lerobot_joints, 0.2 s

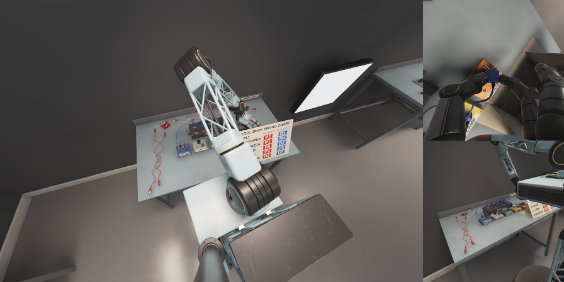R joints -7 66 -41 111 39 14 98, 550 -384 964, -13 -45 -88, -83 -44 35, 20, tips 0 -23 175, 30 95 176, 0 20 177, -30 95 176. Torso joints 754. Camera 3 176 1891, 49 -21 -85, -40 -92 0
{"j1.pos": -6.9, "j2.pos": 65.9, "j3.pos": -40.9, "j4.pos": 111.1, "j5.pos": 38.5, "j6.pos": 14.3, "j7.pos": 97.8, "grip.pos": 13, "thumb_x.pos": 0.0, "thumb_y.pos": -22.7, "thumb_z.pos": 175.0, "index_x.pos": 30.3, "index_y.pos": 95.0, "index_z.pos": 176.0, "middle_x.pos": 0.0, "middle_y.pos": 20.2, "middle_z.pos": 177.5, "ring_x.pos": -30.3, "ring_y.pos": 94.7, "ring_z.pos": 176.2, "t1.pos": 753.8}

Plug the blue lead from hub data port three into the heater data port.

{"j1.pos": -3.2, "j2.pos": 64.2, "j3.pos": -39.1, "j4.pos": 109.2, "j5.pos": 34.6, "j6.pos": 19.1, "j7.pos": 92.3, "grip.pos": 3, "thumb_x.pos": 0.0, "thumb_y.pos": -5.6, "thumb_z.pos": 168.2, "index_x.pos": 30.3, "index_y.pos": 94.7, "index_z.pos": 176.1, "middle_x.pos": 0.0, "middle_y.pos": -7.1, "middle_z.pos": 165.1, "ring_x.pos": -30.3, "ring_y.pos": 94.3, "ring_z.pos": 176.4, "t1.pos": 753.8}
